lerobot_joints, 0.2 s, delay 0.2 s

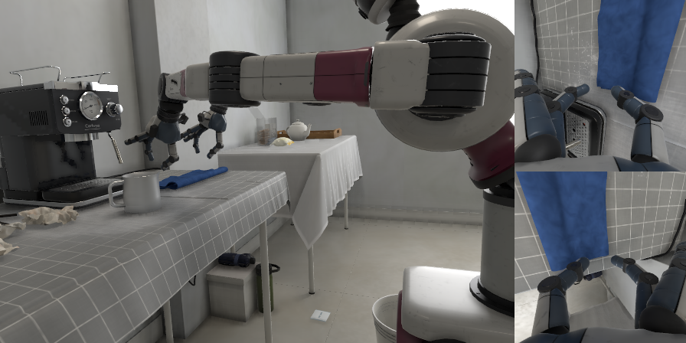R joints 132 25 90 37 -85 -73 11, 927 -287 828, 36 14 -92, 93 -2 36, 32, tips 0 -26 145, 23 103 129, 0 24 147, -23 100 131. L joints 132 -1 88 39 85 60 -143, 925 -27 831, 50 -23 -84, -86 3 -52, 33, tips 0 26 145, 23 -99 133, 0 -24 146, -23 -103 129. Torso joints 14. Camera 245 823 948, 39 -91 -16, -92 -39 -5
{"right_j1.pos": 132.4, "right_j2.pos": 24.6, "right_j3.pos": 90.4, "right_j4.pos": 36.5, "right_j5.pos": -85.4, "right_j6.pos": -72.5, "right_j7.pos": 11.1, "right_grip.pos": 26, "right_thumb_x.pos": 0.0, "right_thumb_y.pos": -25.7, "right_thumb_z.pos": 145.0, "right_index_x.pos": 23.0, "right_index_y.pos": 102.5, "right_index_z.pos": 129.2, "right_middle_x.pos": 0.0, "right_middle_y.pos": 24.2, "right_middle_z.pos": 146.8, "right_ring_x.pos": -23.0, "right_ring_y.pos": 100.5, "right_ring_z.pos": 131.2, "left_j1.pos": 132.0, "left_j2.pos": -0.9, "left_j3.pos": 87.6, "left_j4.pos": 38.7, "left_j5.pos": 85.4, "left_j6.pos": 59.9, "left_j7.pos": -143.3, "left_grip.pos": 26, "left_thumb_x.pos": 0.0, "left_thumb_y.pos": 25.8, "left_thumb_z.pos": 144.8, "left_index_x.pos": 23.0, "left_index_y.pos": -98.6, "left_index_z.pos": 132.7, "left_middle_x.pos": 0.0, "left_middle_y.pos": -24.4, "left_middle_z.pos": 146.3, "left_ring_x.pos": -23.0, "left_ring_y.pos": -102.5, "left_ring_z.pos": 129.3, "t1.pos": 14.4}

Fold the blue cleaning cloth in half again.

{"right_j1.pos": 134.7, "right_j2.pos": 23.8, "right_j3.pos": 90.0, "right_j4.pos": 34.8, "right_j5.pos": -84.5, "right_j6.pos": -74.6, "right_j7.pos": 10.3, "right_grip.pos": 26, "right_thumb_x.pos": 0.0, "right_thumb_y.pos": -25.8, "right_thumb_z.pos": 145.2, "right_index_x.pos": 23.0, "right_index_y.pos": 102.9, "right_index_z.pos": 128.7, "right_middle_x.pos": 0.0, "right_middle_y.pos": 24.0, "right_middle_z.pos": 146.8, "right_ring_x.pos": -23.0, "right_ring_y.pos": 102.3, "right_ring_z.pos": 129.1, "left_j1.pos": 134.3, "left_j2.pos": 0.8, "left_j3.pos": 87.8, "left_j4.pos": 42.6, "left_j5.pos": 85.6, "left_j6.pos": 62.0, "left_j7.pos": -141.1, "left_grip.pos": 26, "left_thumb_x.pos": 0.0, "left_thumb_y.pos": 25.8, "left_thumb_z.pos": 144.6, "left_index_x.pos": 23.0, "left_index_y.pos": -102.6, "left_index_z.pos": 128.7, "left_middle_x.pos": 0.0, "left_middle_y.pos": -24.5, "left_middle_z.pos": 146.2, "left_ring_x.pos": -23.0, "left_ring_y.pos": -102.9, "left_ring_z.pos": 128.9, "t1.pos": 14.3}
